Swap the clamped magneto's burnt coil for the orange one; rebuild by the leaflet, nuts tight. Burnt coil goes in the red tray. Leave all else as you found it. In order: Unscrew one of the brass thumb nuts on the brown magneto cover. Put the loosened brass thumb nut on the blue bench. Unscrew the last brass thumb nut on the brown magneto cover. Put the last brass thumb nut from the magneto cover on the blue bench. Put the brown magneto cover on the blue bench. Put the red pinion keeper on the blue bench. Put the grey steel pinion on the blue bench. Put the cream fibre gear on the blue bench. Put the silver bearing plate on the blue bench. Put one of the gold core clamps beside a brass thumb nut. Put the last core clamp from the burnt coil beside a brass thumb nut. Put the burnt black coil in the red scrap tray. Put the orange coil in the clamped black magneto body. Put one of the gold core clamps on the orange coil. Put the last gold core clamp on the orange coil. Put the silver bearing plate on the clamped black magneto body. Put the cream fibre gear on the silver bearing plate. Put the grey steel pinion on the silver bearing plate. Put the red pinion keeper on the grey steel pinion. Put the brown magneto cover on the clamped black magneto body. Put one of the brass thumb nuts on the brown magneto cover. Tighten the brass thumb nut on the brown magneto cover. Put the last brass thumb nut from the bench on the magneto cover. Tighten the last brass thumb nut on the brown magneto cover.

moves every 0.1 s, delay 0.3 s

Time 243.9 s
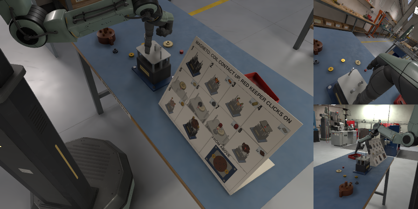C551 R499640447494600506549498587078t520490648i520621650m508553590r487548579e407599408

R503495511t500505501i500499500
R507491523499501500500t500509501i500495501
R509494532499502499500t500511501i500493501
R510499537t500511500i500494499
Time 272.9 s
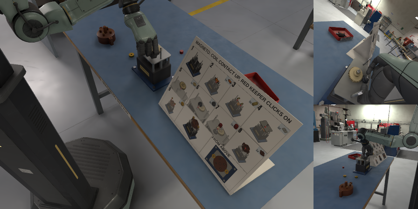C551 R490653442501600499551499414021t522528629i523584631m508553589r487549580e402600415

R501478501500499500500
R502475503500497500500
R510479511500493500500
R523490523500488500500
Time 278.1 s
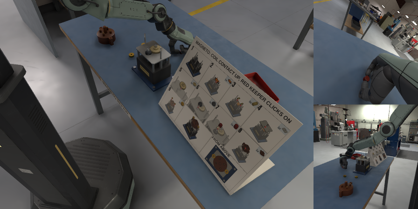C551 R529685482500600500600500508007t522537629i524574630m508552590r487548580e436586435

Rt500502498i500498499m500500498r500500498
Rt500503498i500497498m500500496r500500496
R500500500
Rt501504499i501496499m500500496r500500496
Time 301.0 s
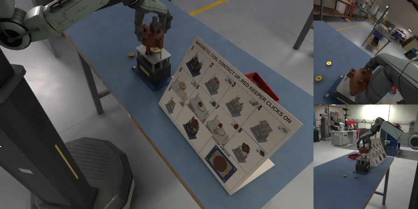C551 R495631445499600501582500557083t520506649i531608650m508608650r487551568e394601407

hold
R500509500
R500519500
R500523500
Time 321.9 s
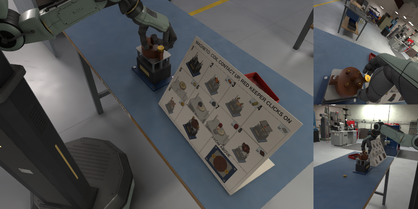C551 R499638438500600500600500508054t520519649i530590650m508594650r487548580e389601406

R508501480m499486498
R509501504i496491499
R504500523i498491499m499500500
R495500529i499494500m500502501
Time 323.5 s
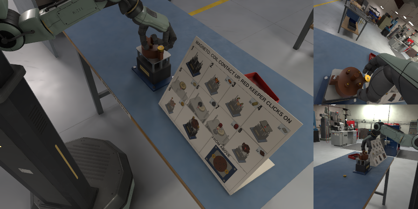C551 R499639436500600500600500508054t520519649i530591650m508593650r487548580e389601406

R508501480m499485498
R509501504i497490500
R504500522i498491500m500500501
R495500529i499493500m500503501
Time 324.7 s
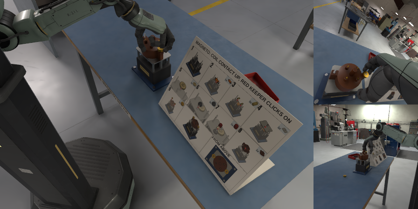C551 R497638431501600501600499509060t520520649i534601650m508596650r487548580e385600405

R489500516i500499500
R488500490i500502500
R493500472i501503500m500496500
R502501466m499490499
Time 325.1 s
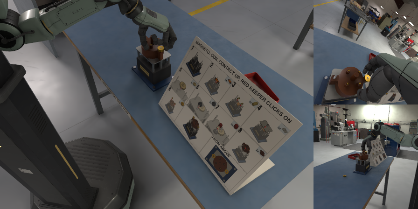C551 R499639436500600500600500508053t520519649i530591650m507593650r487548580e388601406

R507502480i499498500m499486498
R509501504i496490500m500494499
R507500516i498490500m500501500
R504500511i499493500
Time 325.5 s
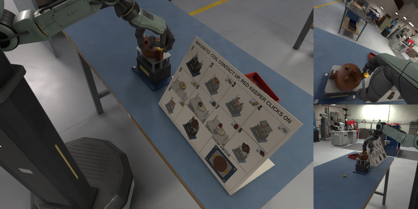C551 R497639431501600501600499509060t520520649i534601650m508596650r487548580e385600405

Ri500499500
Ri500502500
Ri501503500
hold
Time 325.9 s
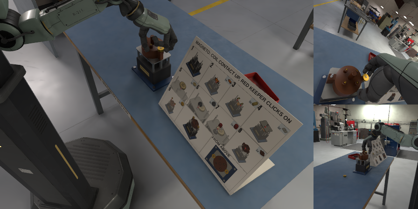C551 R500639434500600500600500508052t520519649i530590650m508592650r487548580e389601406

R499500502
R494500513
R489500520
R488500502
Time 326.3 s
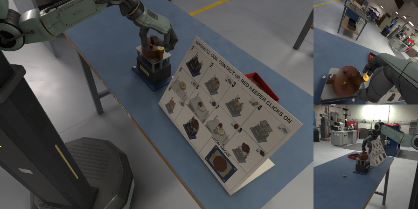C551 R500639434500600500600500508054t520520649i531592650m508593650r487548580e389601406

R490501479m500497500
R498501469
R505501471m498486498
R508501492i497494500m499488498
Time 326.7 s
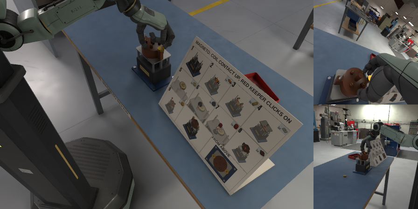C551 R497639439500600500600500508055t520520649i531593650m508596650r487548580e387601405

R507501516i497490500m500498500
R500500528i498492499m500502500
R491501526i499496499
R488500505i500501500m501500500
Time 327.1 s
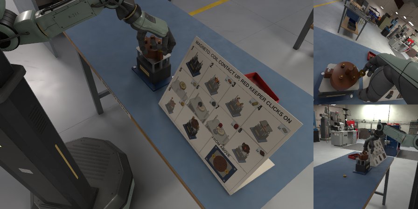C551 R499639430500600501600500509055t520519649i531597650m508590649r487548580e387600406

R489500480i501503500
R497501468m499494499
R505501471m498487498
R508501491i497493500m499488498
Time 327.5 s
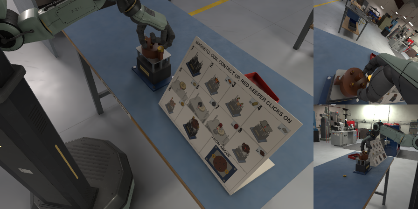C551 R497639439500600500600500508055t520520649i530590650m509598650r487548580e387601405

R508501515i497490500m500498500
R500500528i499492500m500501501
R491500526m500503501
R488500504i501500500
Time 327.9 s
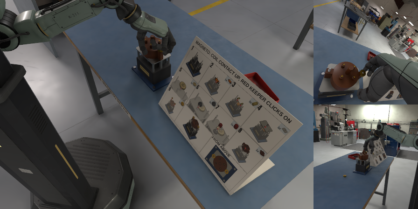C551 R499639430500600501600500509056t520519649i531598650m508591649r487548580e386600406

R489500480i501502500
R497500468m499494499
R505501470m498486498
R509502491m499487497
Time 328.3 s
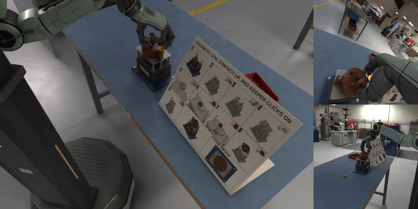C551 R497639439500600500600500508055t520519649i530590650m509598651r487548580e387601405

R508501515i496490499m500498499
R500500527i498492499m500502500
R491500525i499497500m500503501
R487500504i500501501
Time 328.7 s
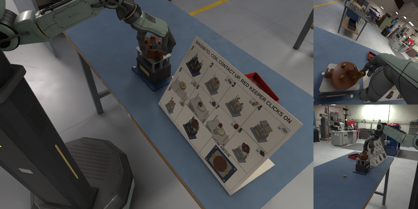C551 R498639430500600501600500509057t520519649i533600650m508592650r487548580e386600406

R489500480
R498501468
R505501470m498486498
R509501490i497496499m500487498
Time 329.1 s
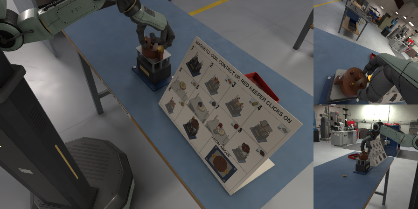C551 R497639439500600500600500508055t519519649i530591650m508596650r487548580e387600405

R509501511i496490499m500497500
R506500514i498492499m500501501
Ri500497500m500503501
Ri501501500m500502500
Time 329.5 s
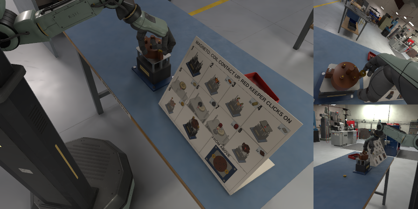C551 R499639430500600501600500509056t520519649i531598650m508591649r487548580e386600406

R500499500
R500499499
hold
R500498500
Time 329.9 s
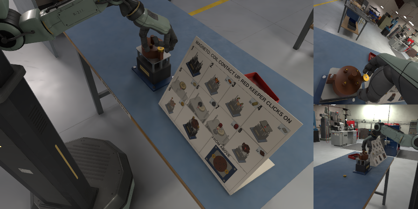C551 R500639434500600500600500508053t520519649i530591650m508592650r487548580e389601406

R500491501
R500483501
R498481506500496500500
R496484515500492500500
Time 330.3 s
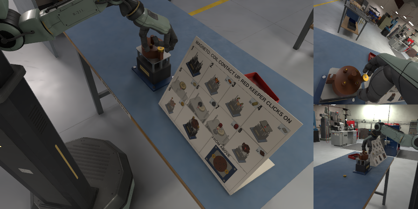C551 R500639434500600500600500508054t520520649i531592650m508592650r487548580e389601406

R492491530500488500500
R487497543500484500500
R485500549500482500500
R486500550500482501500
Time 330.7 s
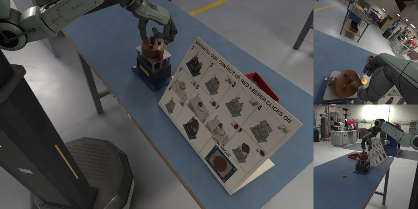C551 R499631437501600500599499514054t520520649i531592650m508592650r487548580e391601407

R486501550501482501500
R486502550501481500500
R486505549501481500500
R487507547501481500500
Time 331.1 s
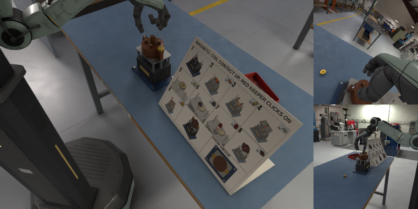C551 R493631458500600499592500539054t520520649i531592650m508592650r487548580e393601408

R488513541501481501500
R490518536501482501500
R492525530502484500500
R493532525502485500500
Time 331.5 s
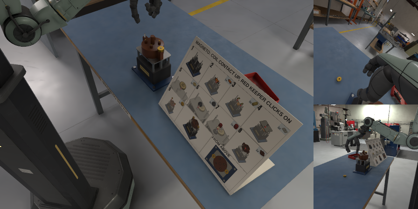C551 R487633479501600499577500564054t520520649i531592650m508593650r487548580e398600411

R494541516501487500500
R497545508501489500500
R499542503501491500500
R501537500501494500500
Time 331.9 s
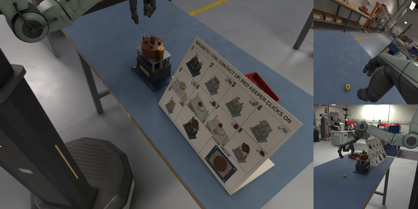C551 R483643493500600499558500582054t520520649i531592650m508593650r487548580e402600415

R501531499501496500500
R500524499501497500500
R500515499
R500509500
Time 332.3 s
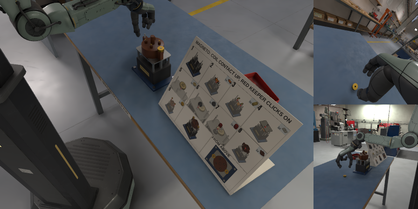C551 R483662496500600500546500589054t520520649i531592650m508593650r487548580e404599416

R500505500
hold
R500500500500499500500
hold
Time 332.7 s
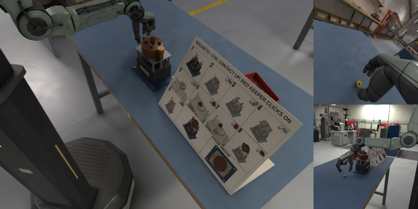C551 R483669496500600500543500590054t520520649i531592650m508593650r487548580e405599417

hold
hold
hold
R500511500t500504500i500497500m500497500
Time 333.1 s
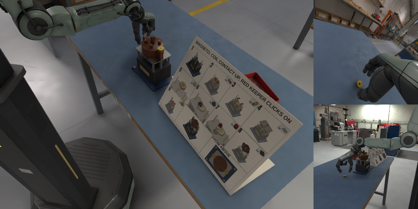C551 R483670496500600500542500591054t520520649i531592650m508593650r487548580e405599417

R500522501t500507500i500494500m500493500
R500523501t500510500i500491500m500490500
R500518500t500504500i500496500m500495500
R500510499500501499500t500503500i500496500m500496500
R500503499i500499500m500499500
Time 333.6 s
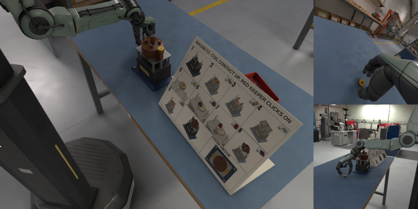C551 R483675496500600500543500591047t520523649i531589650m508589650r487548580e406599418

Rt500505499i500497500m500497499r500500498
Rt500502500m500499500r499500500
Rt500503500m500498500r499500500
Rt500499500m500501500r500500501
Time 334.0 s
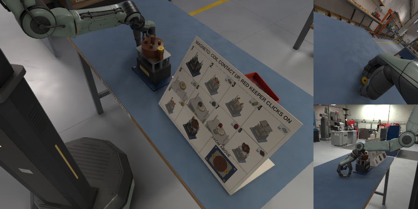C551 R483680496500600500543500590035t520529649i531583650m508582650r487548580e407599418

Rm500501500
hold
hold
Rt500501500i500499500m500499500
Rt500504500i500496500m500496500
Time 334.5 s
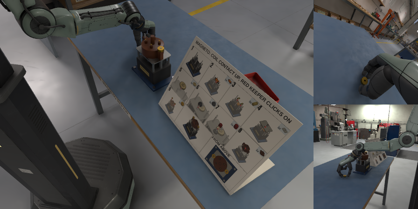C551 R483680496500600500543500590032t520530648i531581650m508582650r486548580e407599418

hold
Rt500504500i500496500m500496500
Rt499503500i500496500m500496500
Rt499503500i500496500m500496500
Rt500503500i500496500m500495500
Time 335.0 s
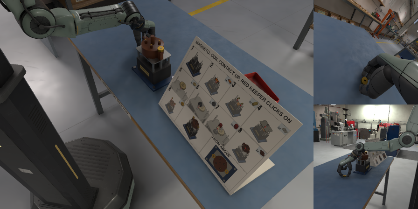C551 R483680496500600500543500590025t520534648i531578650m508578650r486548580e407599418

Rt500499500i500495500m500501500
Rt500501500i500499500m500499500
Rt500506498i499499499m500497498r500500499
R500501500t501511497i499498498m500495498r500500496
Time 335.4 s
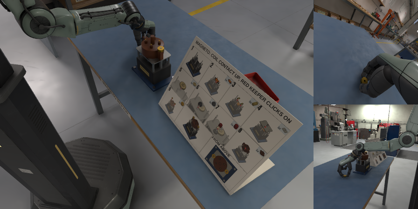C551 R483680496500600500543499590019t519536649i531574650m508575650r486548580e407599418

Rt501508498i500498499m500497499
Rt500508498i500497499m500496499r500500496
Rr500500497
Ri499496499r500500497
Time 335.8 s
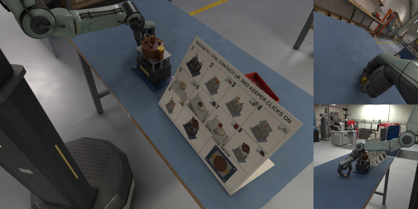C551 R483680496500600500543500590018t520537648i530573649m508574649r486548578e407599418

Rr500501497
Rt500508498r500501497
Rt500509498r500501497
Rr500501497
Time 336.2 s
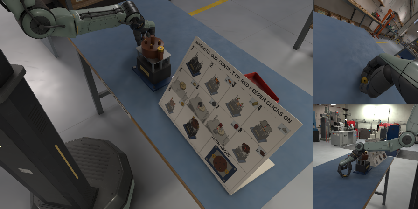C551 R483680496500600500543500590018t520537648i531573649m508574650r486548573e407599418

hold
Ri499496499m500495498r500501498
Rt500510498r500502499
R500499500i499495499
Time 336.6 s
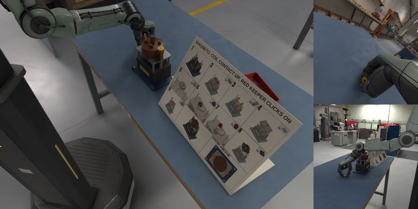C551 R483680496500600500543500590018t520537648i531573649m508574650r486550569e407599418

R500495500
R500491500t500510497
R500487500t500511497
R499486500
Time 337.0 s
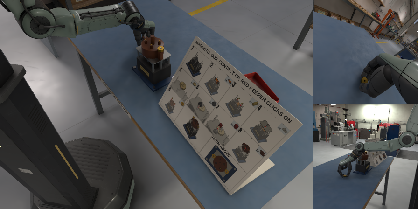C551 R483680496500600500543500590017t520537648i530573650m508574650r486552568e407599418

R499491500
R500497500
hold
hold
